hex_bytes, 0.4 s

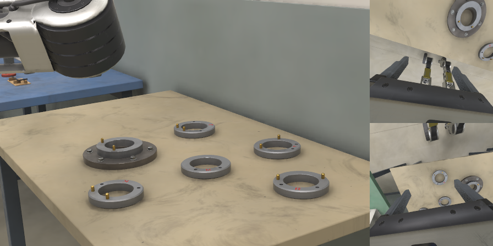R -177 160 911, 0 100 0, -57 0 82, 110. L -356 208 1210, 0 100 0, 57 0 -82, 110. Base. Camera 420, -1 28 96, 100 4 0

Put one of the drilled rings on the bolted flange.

800800800800800800000800800800800800800000D7E814865
